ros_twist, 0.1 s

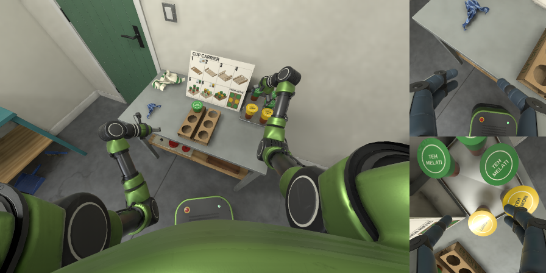R 682 -404 922, 12 -1 -99, -85 -53 -10, 94, tips 0 -56 145, 12 54 147, -12 56 147. L 527 251 901, 50 3 -87, 5 -100 0, 69, tips 0 44 144, 12 -43 145, -12 -42 145. Base. Head -6 60. Camera 99 -8 1536, 50 -5 -87, -10 -99 0

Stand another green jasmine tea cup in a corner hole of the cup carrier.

right_twist: {linear: {x: 0.287, y: -0.079, z: -0.012}, angular: {x: -0.09, y: -0.27, z: -0.25}}
right_gripper: {position: 0.093}
right_thumb: {thumb_x: 0.000, thumb_y: 0.000, thumb_z: 0.000}
right_index: {index_x: 0.000, index_y: 0.000, index_z: 0.000}
right_middle: {middle_x: 0.000, middle_y: 0.000, middle_z: 0.000}
left_twist: {linear: {x: 0.000, y: 0.000, z: 0.000}, angular: {x: 0.00, y: 0.00, z: 0.00}}
left_gripper: {position: 0.070}
left_thumb: {thumb_x: 0.000, thumb_y: 0.000, thumb_z: 0.000}
left_index: {index_x: 0.000, index_y: 0.000, index_z: 0.000}
left_middle: {middle_x: 0.000, middle_y: 0.000, middle_z: 0.000}
cmd_vel: {linear: {x: 0.000, y: 0.000}, angular: {z: 0.00}}
head: {pan: 0.00, tilt: 0.00}
